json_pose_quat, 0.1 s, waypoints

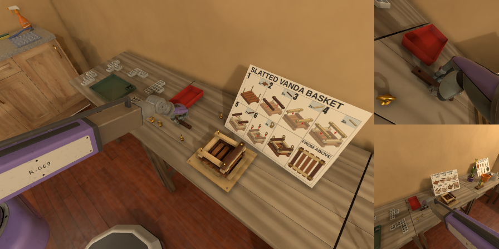R 756 -49 796, 0 0 -100, 99 -14 0, 15, tips 15 32 122, 24 63 123, 6 62 124, -8 30 74, -18 31 66. Base. Camera 262 -527 1485, 51 45 -73, 54 -83 -14
{"arm": {"position": [0.756, -0.049, 0.796], "rotation": [0.001, 0.755, 0.656, 0.000], "gripper": 0.015, "thumb": [0.015, 0.032, 0.122], "index": [0.024, 0.063, 0.123], "middle": [0.006, 0.062, 0.124], "ring": [-0.008, 0.030, 0.074], "little": [-0.018, 0.031, 0.066]}, "base": [0.000, 0.000, 0.000]}

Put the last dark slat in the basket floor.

{"arm": {"position": [0.756, -0.049, 0.830], "rotation": [-0.001, 0.751, 0.660, -0.004], "gripper": 0.001, "thumb": [0.015, 0.036, 0.121], "index": [0.024, 0.062, 0.123], "middle": [0.006, 0.060, 0.123], "ring": [-0.009, 0.030, 0.073], "little": [-0.017, 0.031, 0.067]}}
